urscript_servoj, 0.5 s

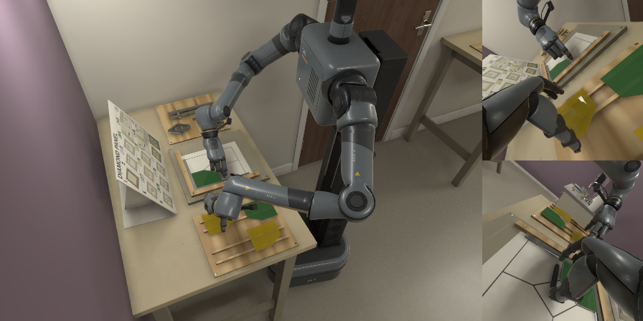R joints 32 36 -55 103 74 -56 -43, 455 26 28, -1 10 -100, -8 99 10, 38, tips 17 9 124, 27 83 125, 6 43 74, -13 40 66. L joints 11 62 -27 107 88 -56 -59, 495 260 49, 11 0 -99, -21 98 -2, 96, tips 17 9 123, 29 -103 124, 6 -104 124, -13 -40 66. Torso joints 799. Base. Camera 539 942 1061, -13 -67 -73, -98 18 0
servoj([0.5636, 0.6196, -0.9623, 1.7933, 1.2839, -0.9821, -0.7448]) # right
rq_move(155) # right
set_thumb([0.017, 0.009, 0.124]) # right
set_index([0.027, 0.083, 0.125]) # right
set_middle([0.006, 0.043, 0.074]) # right
set_ring([-0.013, 0.040, 0.066]) # right
servoj([0.1922, 1.0898, -0.4751, 1.8738, 1.5408, -0.9842, -1.0282]) # left
rq_move(0) # left
set_thumb([0.017, 0.009, 0.123]) # left
set_index([0.029, -0.103, 0.124]) # left
set_middle([0.006, -0.104, 0.124]) # left
set_ring([-0.013, -0.040, 0.066]) # left
set_torso([0.799])
set_base([0.000, 0.000, 0.0000])

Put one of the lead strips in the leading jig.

servoj([0.5078, 0.6003, -0.9015, 1.7663, 1.4287, -0.9162, -0.8955]) # right
set_index([0.026, 0.082, 0.125]) # right
set_middle([0.006, 0.044, 0.074]) # right
servoj([0.1931, 1.0891, -0.4752, 1.8715, 1.5419, -0.9851, -1.0298]) # left
set_thumb([0.016, 0.010, 0.123]) # left
set_index([0.028, -0.103, 0.124]) # left
set_base([0.000, 0.000, 0.0001])
